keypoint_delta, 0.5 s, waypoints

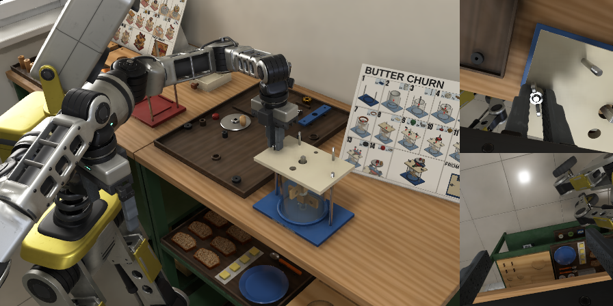R -259 638 747, 0 100 0, -71 0 70, 110. L 58 789 1140, 0 100 0, 73 0 -69, 15. Base. Camera 970, -4 58 81, 100 7 0

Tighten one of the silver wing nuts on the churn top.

R500501500 L500499499502500525502501477 B500500500
